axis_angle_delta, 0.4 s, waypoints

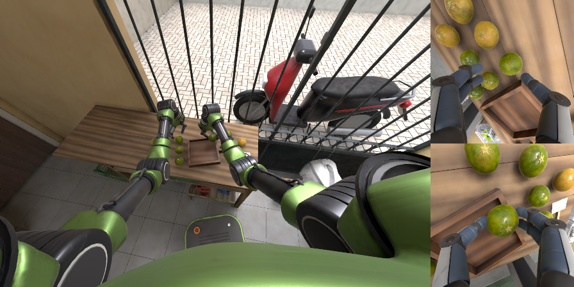R 635 -69 79, -11 -29 -95, -35 -88 31, 46, tips 0 -32 145, 12 30 146, -12 32 147. L 683 153 90, -19 23 -95, 61 -74 -30, 64, tips 0 41 145, 12 -40 147, -12 -40 146. Base. Camera 105 -10 845, 53 -8 -85, -15 -99 0

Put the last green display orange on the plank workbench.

right position: 2.6 -10.1 1.2; rotation: 0.02 0.04 -1.00 11.6; gripper: 3.1; thumb: 0.0 0.8 -0.1; index: 0.0 -0.5 -0.1; middle: 0.0 -0.7 -0.1
left position: -7.8 2.6 8.6; rotation: -0.50 -0.87 -0.06 12.4; gripper: 6.4; thumb: 0.0 0.0 0.0; index: 0.0 0.0 0.0; middle: 0.0 0.0 0.0
base: 0.0 0.0 0.0
